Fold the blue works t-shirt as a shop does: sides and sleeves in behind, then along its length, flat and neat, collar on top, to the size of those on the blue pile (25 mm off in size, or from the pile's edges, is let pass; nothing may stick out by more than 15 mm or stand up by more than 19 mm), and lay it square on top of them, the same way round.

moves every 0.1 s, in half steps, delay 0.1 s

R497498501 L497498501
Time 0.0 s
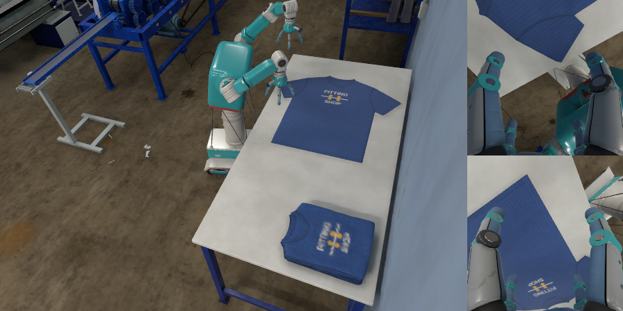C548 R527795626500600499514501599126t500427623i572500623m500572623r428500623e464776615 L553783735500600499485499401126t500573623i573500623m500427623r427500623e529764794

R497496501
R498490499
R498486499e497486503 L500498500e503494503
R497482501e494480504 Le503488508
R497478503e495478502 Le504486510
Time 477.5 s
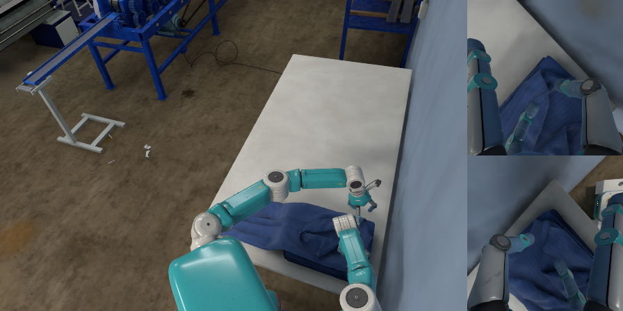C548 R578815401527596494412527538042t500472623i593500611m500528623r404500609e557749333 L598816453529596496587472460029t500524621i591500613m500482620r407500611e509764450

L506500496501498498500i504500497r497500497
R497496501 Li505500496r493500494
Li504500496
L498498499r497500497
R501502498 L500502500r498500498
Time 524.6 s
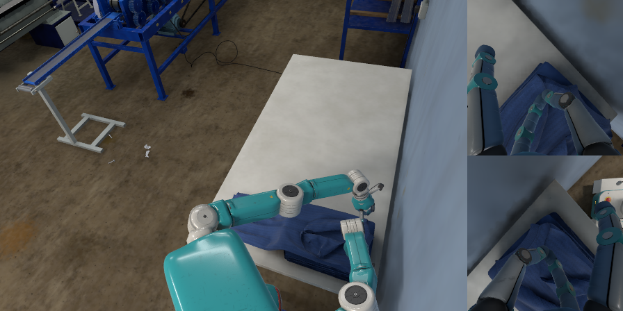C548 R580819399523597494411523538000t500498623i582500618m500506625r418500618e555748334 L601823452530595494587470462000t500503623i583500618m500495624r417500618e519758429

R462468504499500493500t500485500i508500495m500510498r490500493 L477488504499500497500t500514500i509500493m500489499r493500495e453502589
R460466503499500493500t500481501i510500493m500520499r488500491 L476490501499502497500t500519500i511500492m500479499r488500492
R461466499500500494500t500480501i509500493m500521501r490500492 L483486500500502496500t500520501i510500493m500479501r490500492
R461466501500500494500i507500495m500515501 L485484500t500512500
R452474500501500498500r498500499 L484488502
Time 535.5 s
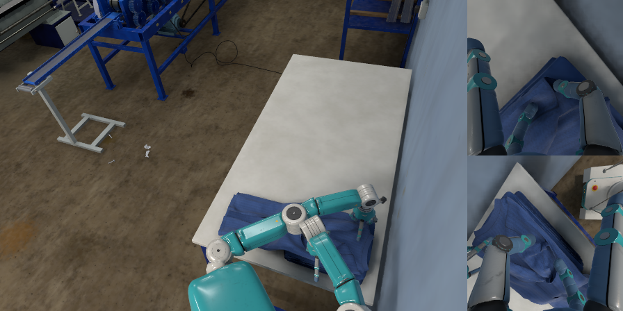C548 R547806398524597500411522539039t500474623i593500611m500527623r404500609e554764328 L600838452509599507592495461034t500524623i592500612m500476623r408500612e525794431

Lm500499502
Lm500498502
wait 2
Lt500495500m500504501
hold
L501502498t500495500m500505500
Lt500495500m500499500
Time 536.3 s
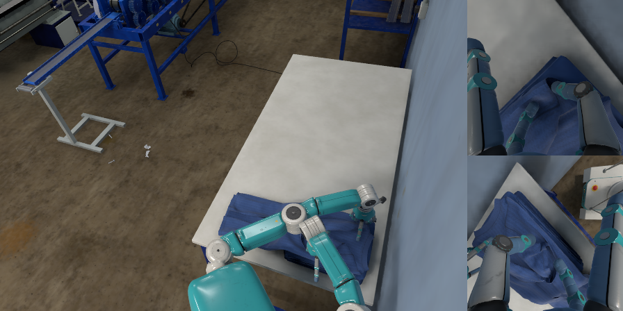C548 R547806398524597501411522539039t500474623i593500611m500527623r404500609e554764328 L599838453509599508592495461028t500520623i592500612m500478623r408500612e525794432

L503502499498500499500t500495500
Lt500495500m500499500
Lt500495500
Lt500495500
Lt500495500
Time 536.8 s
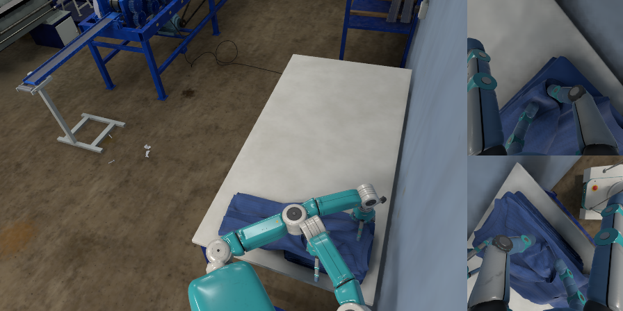C548 R547806398524597500411522539039t500474623i593500611m500527623r404500609e554764328 L600838452509599507592495461022t500513623i592500612m500478623r408500612e525794431

L501502498t500495500
Lt500495500
Lt500495500
Lt500495500
Lt500494500
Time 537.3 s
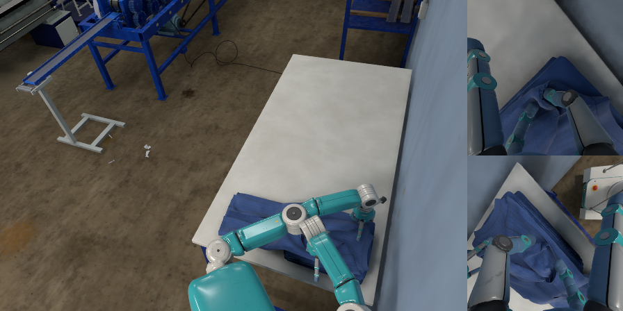C548 R547806398524597501411522539039t500474623i593500611m500527623r404500609e554763328 L600838452509599507592495461014t500505624i592500612m500478623r408500612e525794431

L500504500t500494499
Lt500497498m500504499
L500502500t500494496i502500498m500510497r498500498
Lt500493495i499500501m500514495r501500501
Li496500503r504500503
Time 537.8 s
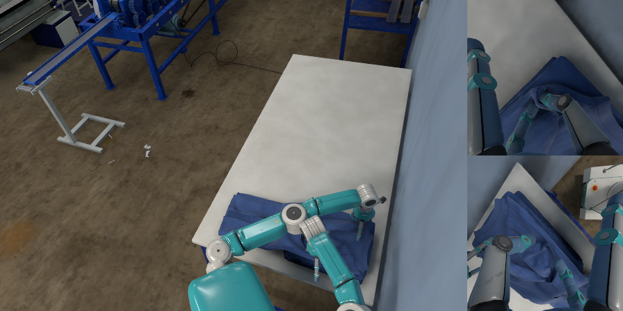C548 R547806398524597500411522539039t500474623i593500611m500527623r404500609e554764328 L599839453509599507592495461003t500498621i592500612m500481622r408500612e525794431

Li496500503r505500503
Li496500503r504500503
Li495500503r506500504
hold
Lr504500502
Li496500502r504500502
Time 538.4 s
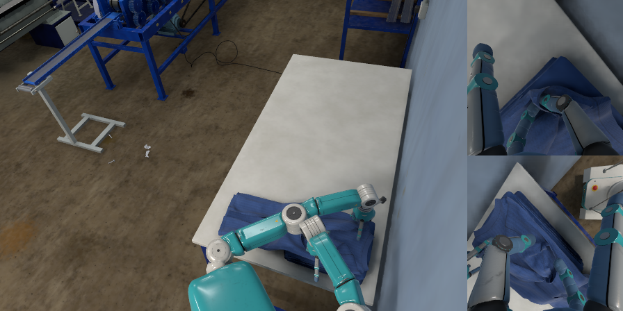C548 R547806398524597500411522539039t500474623i593500611m500527623r404500609e554763328 L600839452509599507592495461001t500497621i584500618m500483621r415500617e525794431

L500496500t500493495i496500502m500513494r504500502
L500490500498500495500t500491494i495500502m500515493r506500503
L499484497497500492500i496500502r506500503
L496480500497500492500i496500502r506500503
L497478497496502490500m500515492r505500502
L496480498495502487500
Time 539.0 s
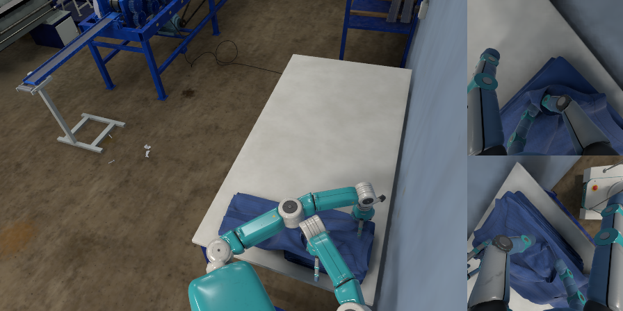C548 R547806398524597500411522539039t500474623i593500611m500527623r404500609e554763328 L600836453513599505592490461000t500497621i578500621m500484621r421500620e522793439

L497484503493502486500r502500501
L497486501493502486500
L498486499493502486500i499500500
L498484499493500486500
L498484499493500486500
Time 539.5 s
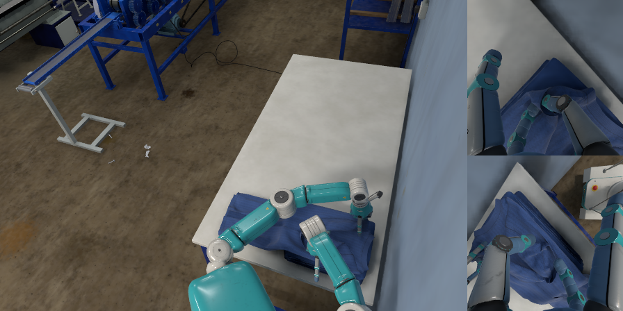C548 R547806398524597501411522539039t500474623i593500611m500527623r404500609e554763328 L600832452525597499589476460000t500497621i576500622m500484621r425500622e515793450

L498486499493502484500
L497486501493502484500
L497486501493502486500
L498486499494502489500
hold
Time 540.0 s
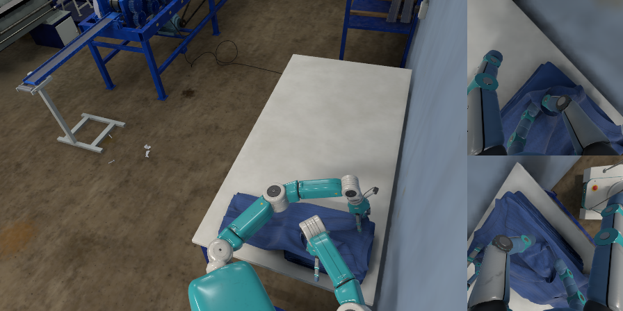C548 R547806398524597500411522539039t500474623i593500611m500527623r404500609e554763328 L600829453538592492584462461000t500497621i575500622m500484621r425500622e509794458

hold
hold
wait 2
R498498499 L500498500
Re503496499 Le498496499
hold
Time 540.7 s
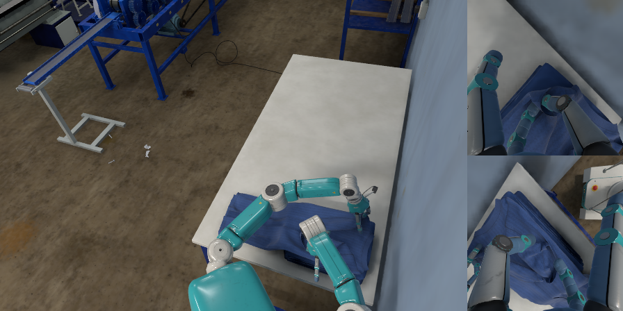C548 R547807398524597500411522539039t500474623i593500611m500527623r404500609e554763328 L600829453540591491583459462000t500497621i575500622m500484621r425500622e508795459

Re503488499 Le497490501
R498500499e503486499 Le496490498
R498498499e504484500 Le496486498
Re504484500 L498502499e496488498
Re504480500 Le496484498
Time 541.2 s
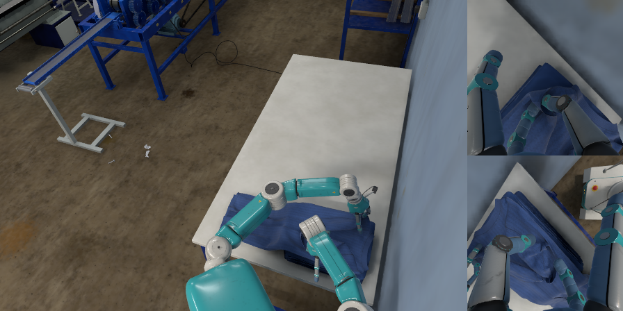C548 R547807398524597500411522539039t500474623i593500611m500527623r404500609e555760328 L600828453540591491583459462000t500497621i575500622m500484621r425500622e507792459

Re504480500 Le496482498
Re504480500 L499496497e497480497
Re504480500 Le497482497
R498500499e504478502 Le497482497
Re504478502 Le497480497
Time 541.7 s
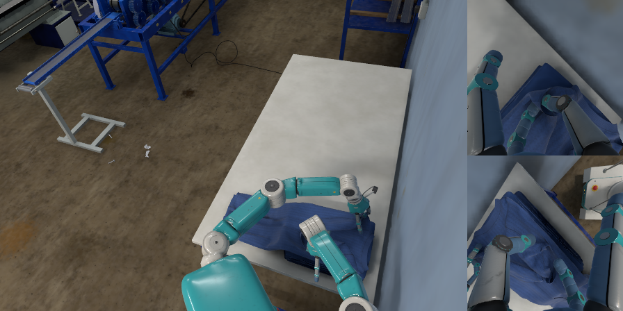C548 R547807398524597501411522539039t500474623i593500611m500527623r404500609e556754328 L600829452540591491583460462000t500497621i575500622m500484621r425500622e507786458

Re502478501 Le498480495
Re502480501 Le498482495
Re504480502 Le498482495
R499496497e504480502 Le499480493
Re501478503 Le499480493
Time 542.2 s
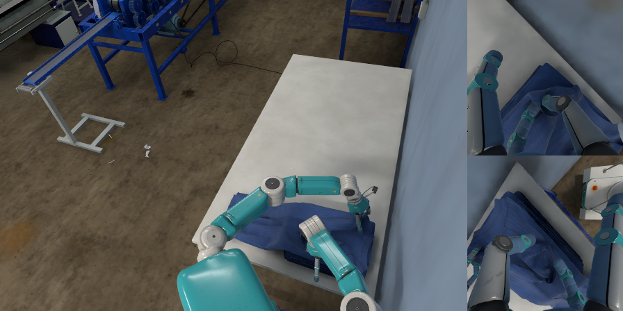C548 R547807398524597500411522539039t500474623i593500611m500527623r404500609e556749329 L600829453540591491583460462000t500497621i575500622m500484621r425500622e506781456

Re501480503 L498496499e500482494
Re501482503 L500494500501500498500e500484494
Re501482503 Le501482492
R496496498e500482504 L499496497e502480490
Re501484503 Le501484492
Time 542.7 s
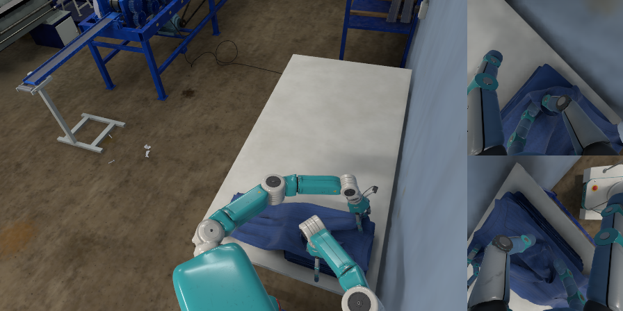C548 R547807398524597501411522539039t500474623i593500611m500527623r404500609e557743329 L600828453541591491583459461000t500497621i575500622m500484621r425500622e506776454

Re501488503 L498496499e501488492
Le504492495
hold
hold
hold
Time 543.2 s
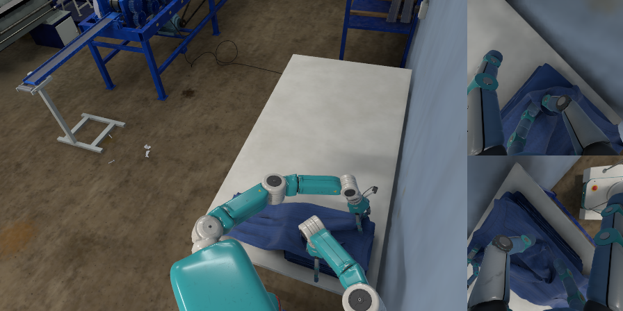C548 R547807398524597501411522539039t500474623i593500611m500527623r404500609e557740330 L600829453541591491583459461000t500497621i575500622m500484621r425500622e506773453

hold
hold
hold
R521502502499502497500t500502499i503500497m500497499
R542508504497504497500t500507498i502500498m500491497r501500501
R548512504496506498500t500503499i503500497m500496499r500500499
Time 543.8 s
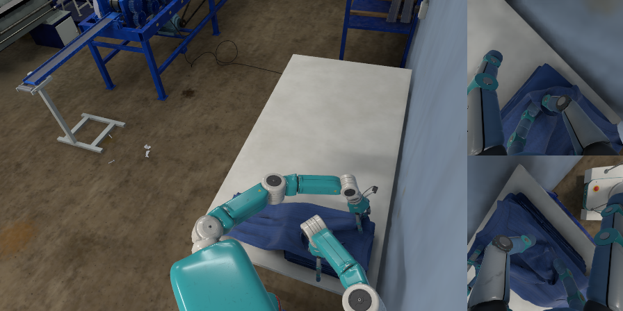C548 R550807398525597500411523540037t500475623i593500612m500525623r404500609e557741330 L600828453541591492583459461000t500497621i575500622m500484621r425500622e506773453

R547512506498506499500t500507498i502500499m500490497r501500501
R548512504497504497500t500497501i505500495m500503501r499500499
R546510504497504497500i503500497m500504502r497500497
R545510506497504497500i503500498r498500498
R545514506499506497500r498500498
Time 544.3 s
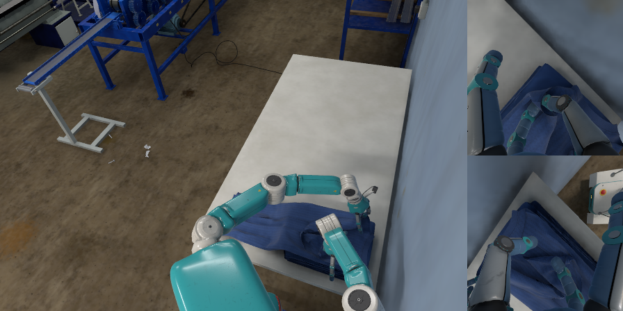C548 R564811400527596495414526543032t500476623i595500609m500522623r405500610e557745331 L600828453541591492583459461000t500497621i575500622m500484621r425500622e506773453

R542522502501506503500r497500497
R538532498501508507500r497500497
R534538497503508510500i501500499
R531538498504508510500
R534538497504508510500
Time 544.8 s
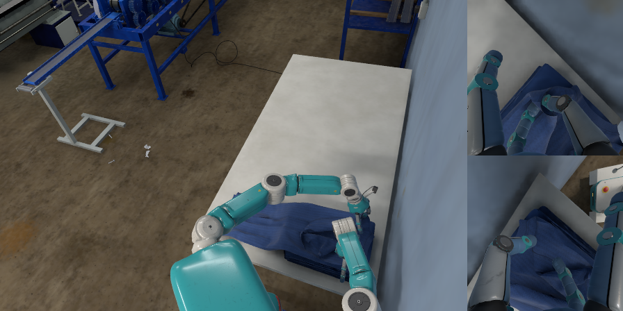C548 R575820400521598495416521549035t500475623i595500610m500524623r406500610e558753332 L600828453541591492583459461000t500497621i575500622m500484621r425500622e506773453

R531534498503508508500
R518520499502506505500
hold
R499496497
R499496497
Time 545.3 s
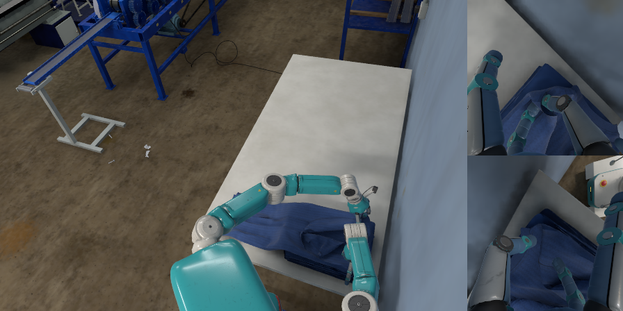C548 R580826400515599496417515554035t500475623i595500610m500524623r406500610e558760332 L600828453541591492583459461000t500497621i575500622m500484621r425500622e506773453

R500498500
R500502500
R500506500501500503500
R501508498
R501508498502502505500
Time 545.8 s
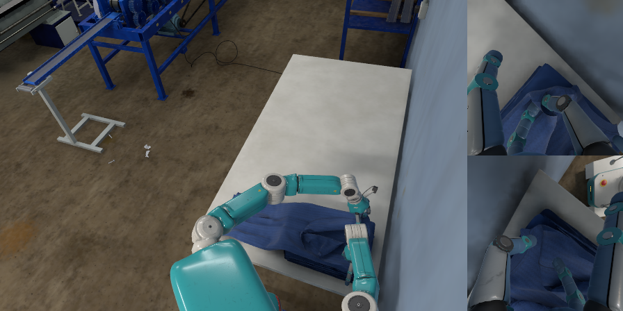C548 R580828400514599496417514554035t500475623i595500610m500524623r406500610e558761332 L600828453541591492583459461000t500497621i575500622m500484621r425500622e506773453

R501508498
R501508498501500503500
R501508498501500503500
R500508500502502505500
R500508500
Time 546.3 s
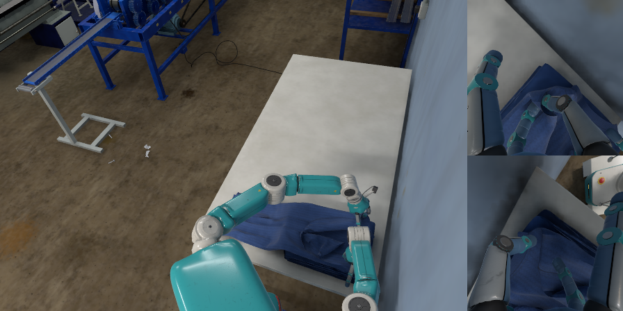C548 R581831400510599497417510555035t500475623i595500610m500524623r406500610e559763332 L600828453541591492583459461000t500497621i575500622m500484621r425500622e506773453

R501508498500500504500
R501508498500500504500
R501508498501502503500
R501508498501502503500
R501508498501500503500
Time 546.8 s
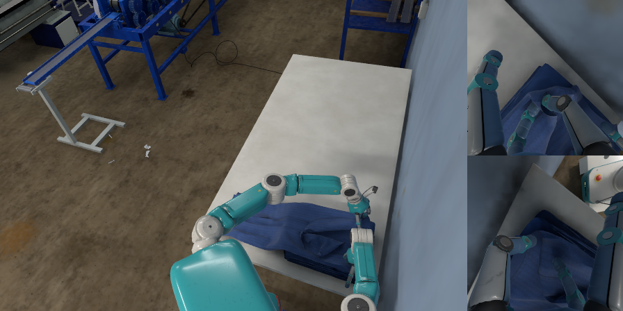C548 R581834400506600498418506556035t500475623i595500610m500524623r406500610e558766332 L600828453541591492583459461000t500497621i575500622m500484621r425500622e506773453

R501508498501500503500
R501504498501502503500
hold
R498498499
hold
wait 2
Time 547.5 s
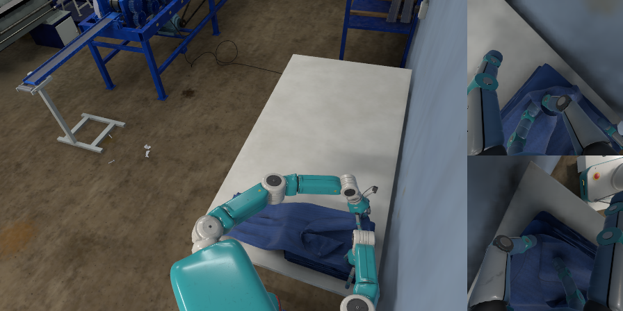C548 R582836399504600499418504557035t500475623i595500610m500524623r406500610e558768332 L600828453541591492583459461000t500497621i575500622m500484621r425500622e506773453

R500498500
R500500500
R498502499
R499502497
R499504497
R498504499
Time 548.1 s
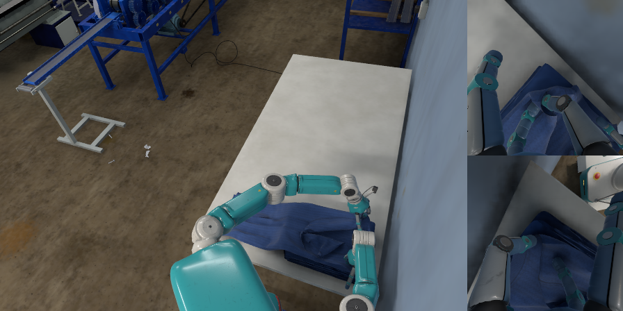C548 R582837399504600499418504557035t500475623i595500610m500524623r406500610e557768333 L600828453541591492583459461000t500497621i575500622m500484621r425500622e506773453

R498504499
Rm500501500
hold
Rm500502501
hold
hold
hold
R499504497
Rm500503502
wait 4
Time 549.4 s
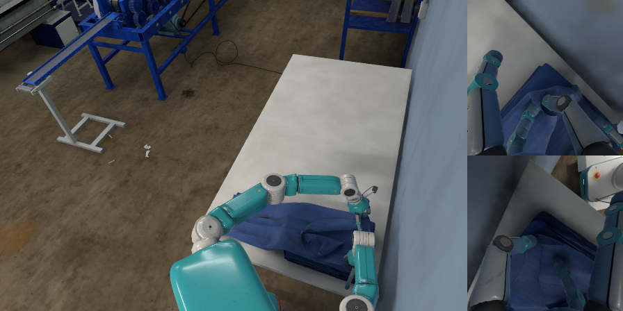C548 R582837400504600499418504557034t500475623i595500610m500523623r406500610e557769333 L600828453541591492583459461000t500497621i575500622m500484621r425500622e506773453

hold
Rm500504502
hold
Rt500505500m500497501r498500498
hold
R501502498m500496500
Rt500505500m500496500
R501504498m500496500
Rt500505500m500496500
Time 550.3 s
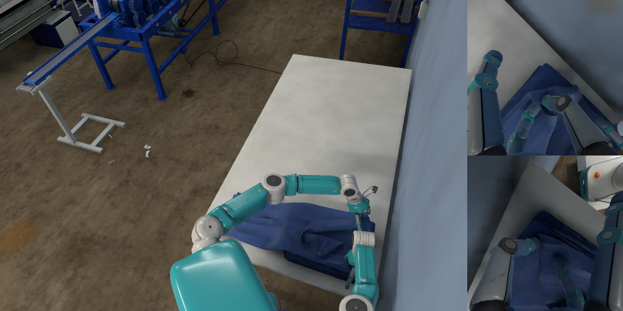C548 R582837400504600499418503557025t500482623i595500610m500521623r406500611e557769333 L600828453541591492583459461000t500497621i575500622m500484621r425500622e506773453

Rt500505500m500501500
R502502496t500505500
Rt500505500
Rt500505500m500501501
Rt500505500m500501501
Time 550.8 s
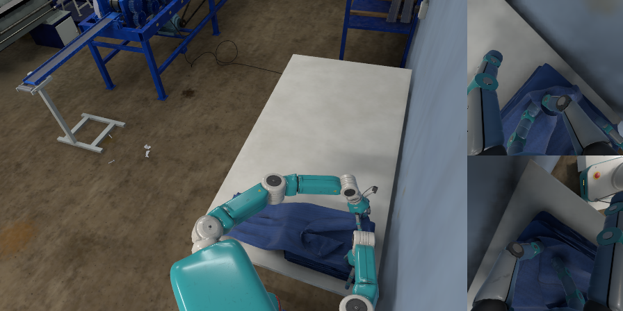C548 R582837400504600499418504557019t500489623i595500610m500522622r406500611e557769333 L600828453541591492583459461000t500497621i575500622m500484621r425500622e506773453

R499504497t500505500
Rt500505500
R499502497t500505500
Rt500506500
Rt500505499
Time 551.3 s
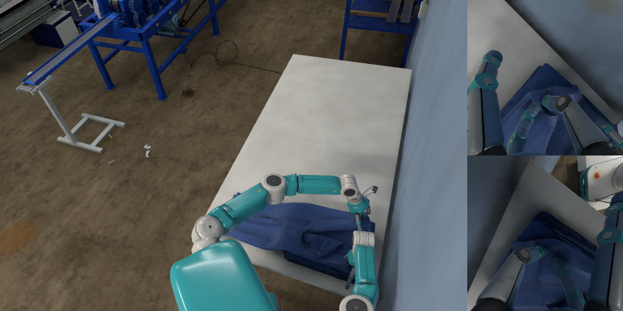C548 R582837400504600499418504557013t500496624i595500610m500522622r406500611e557769333 L600828453541591492583459461000t500497621i575500622m500484621r425500622e506773453

Rt500505497i501500499m500495499r498500498
Rt500508494i498500501m500489496r501500500
Rt500508494i495500504m500486495r504500503
Ri494500505r505500504
R498500499i495500503m500494498r504500503
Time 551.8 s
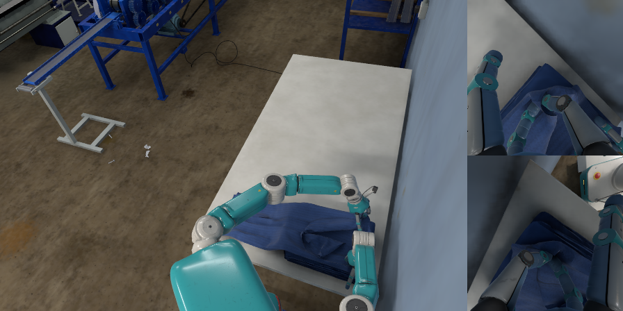C548 R582838399504600499418504557000t500504619i590500614m500513619r411500615e557769333 L600828453541591492583459461000t500497621i575500622m500484621r425500622e506773453

Ri497500502r502500502
R498498499m500495498
Ri495500503r501500501
R498494499t500507496m500490495
R496490498499500497500m500489495
R496486498t500508495i497500502m500489494
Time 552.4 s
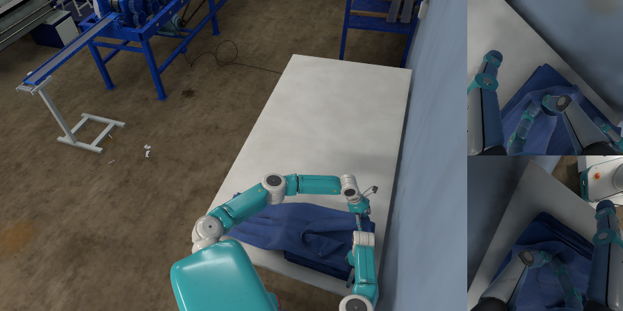C548 R582838399504600499418504557000t500504619i583500619m500513620r415500617e557769333 L600828453541591492583459461000t500497621i575500622m500484621r425500622e506773453

R498484499499500497500i497500501m500488494
R497484501498498495500t500509494
R496484500
R498498499500500500500t500497503i517500488m500502503r488500490
Ri518500488m500501503
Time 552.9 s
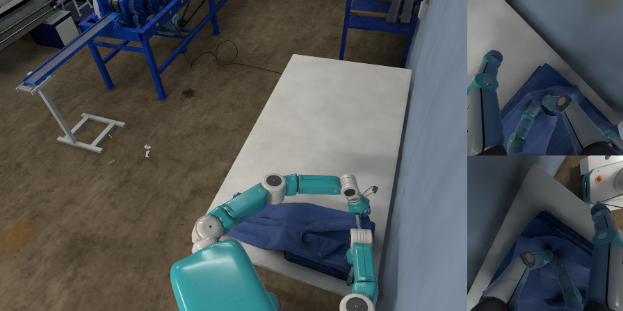C548 R581835400507600497417508556000t500505620i579500620m500513620r416500618e557766333 L600828453541591492583459461000t500497621i575500622m500484621r425500622e506773453

Rm500499502
Rm500496501
Rt500496500m500495500
Rt500493500m500494499
R498492499t500484501m500504499
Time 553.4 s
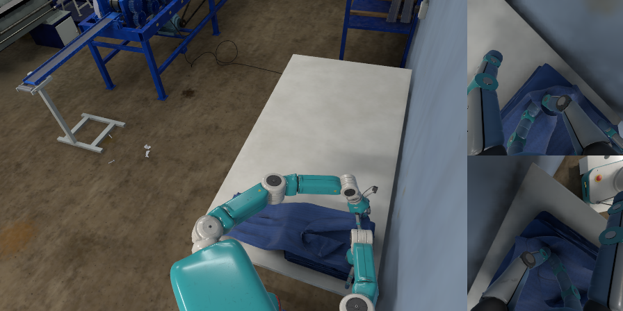C548 R581835400507600497418507556000t500500623i597500608m500513624r408500612e557767333 L600828453541591492583459461000t500497621i575500622m500484621r425500622e506773453

R498484499499500497500t500476501m500514500
R496480498t500481500m500515500
R496480500499500497500
R496480500499500497500
R496480500500500496500
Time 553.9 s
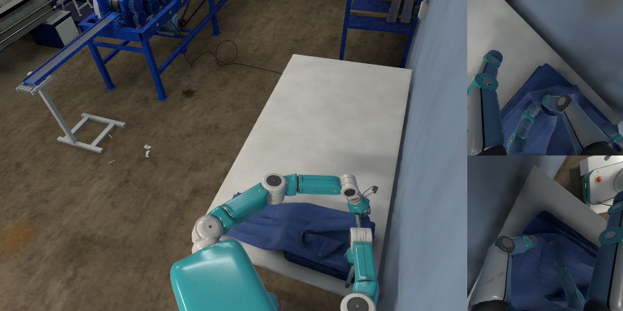C548 R581832400508600497418509556034t500476623i597500608m500523623r408500612e558765333 L600828453541591492583459461000t500497621i575500622m500484621r425500622e506773453

R496480500500502496500
R496480500499502497500
R496484498
R498492499
hold
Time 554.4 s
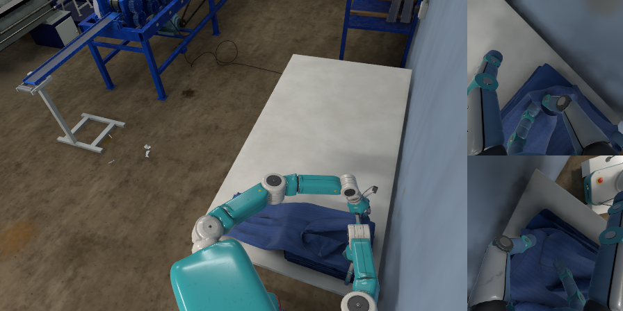C548 R580828400511599496419511557037t500475623i597500608m500525623r408500612e558762332 L600828453541591492583459461000t500497621i575500622m500484621r425500622e506773453

hold
Rt500498500m500502500
R498500499m500503500
R499506497t500498500
R499508497501500503500
R499508497
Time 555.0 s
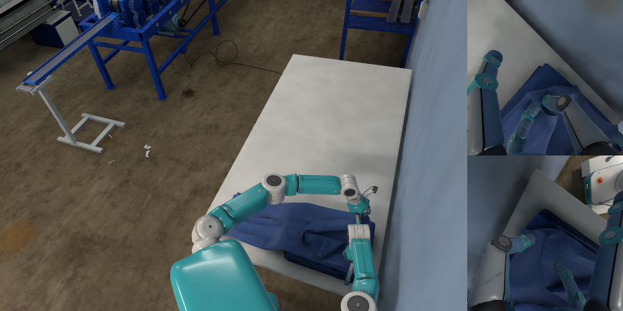C548 R581829400511599496419511557041t500473623i597500608m500527623r408500612e558762332 L600828453541591492583459461000t500497621i575500622m500484621r425500622e506773453

R499508497501502503500
R499508497501502503500
R500508500501502503500
R500508500501500503500
R498508499501500503500
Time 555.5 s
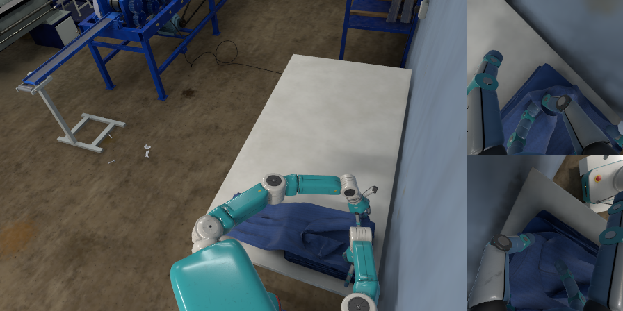C548 R581832399508600497419508558042t500472623i597500608m500528623r408500612e558765332 L600828453541591492583459461000t500497621i575500622m500484621r425500622e506773453

R499508497501502503500
R499508497501502503500
R499508497501500503500
R499510497503500503500
R499508497
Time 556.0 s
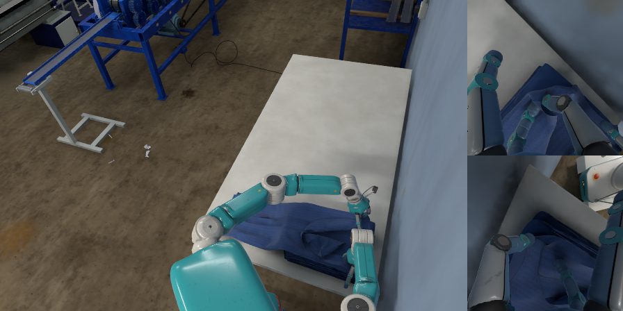C548 R581835399505600497419506559042t500472623i597500608m500528623r408500612e558767332 L600828453541591492583459461000t500497621i575500622m500484621r425500622e506773453

R499504497
R498500499
hold
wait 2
R498500499
R498502499
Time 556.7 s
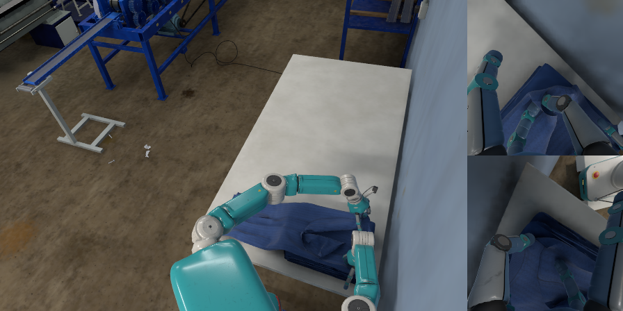C548 R581836399504600498419504559042t500472623i597500608m500528623r408500612e558768332 L600828453541591492583459461000t500497621i575500622m500484621r425500622e506773453

R498502499
R500502500500502500500
R501502498
R499502497500500500500m500500501
hold
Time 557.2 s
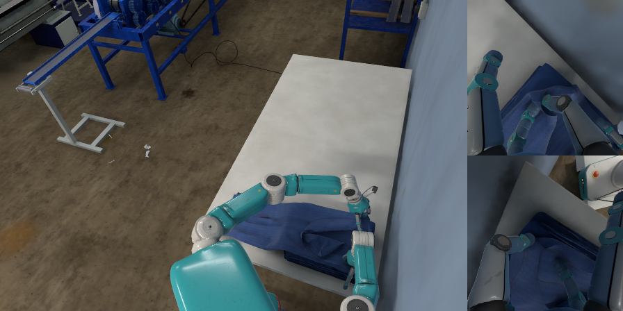C548 R581837399504600499420504559042t500472623i597500608m500528622r408500612e558768332 L600828453541591492583459461000t500497621i575500622m500484621r425500622e506773453

hold
R501502498
Rm500501501
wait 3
Rt500505500m500496501
hold
Rt500505500m500496500
R502504496t500505500m500495500
